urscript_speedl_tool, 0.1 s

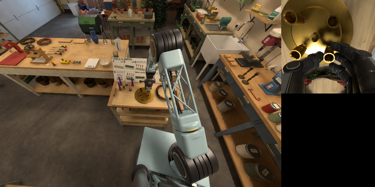R 88 882 661, 0 100 0, 2 0 100, 23, tips 0 -22 176, 30 13 176, 0 24 179, -30 13 176. Camera 965, 0 83 56, 100 0 0

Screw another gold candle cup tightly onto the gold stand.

speedl(in_tool([0.004, 0.009, 0.000, 0.00, -0.03, 2.00]), a=5)
rq_move(242)
set_thumb([0.000, 0.000, 0.000])
set_index([0.000, 0.000, 0.000])
set_middle([0.000, 0.000, 0.000])
set_ring([0.000, 0.000, 0.000])
